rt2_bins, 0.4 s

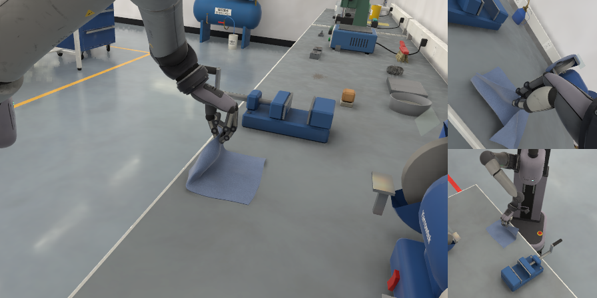R 492 -99 879, 6 -5 -100, 81 -58 8, 0, tips 11 32 105, 21 41 105, 4 41 106, -8 36 47. Camera 161 -702 1197, 44 78 -45, 89 -45 8

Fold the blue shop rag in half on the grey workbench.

0 123 126 128 143 149 118 255 128 128 128 128 128 128 128 128 128 128 128 128
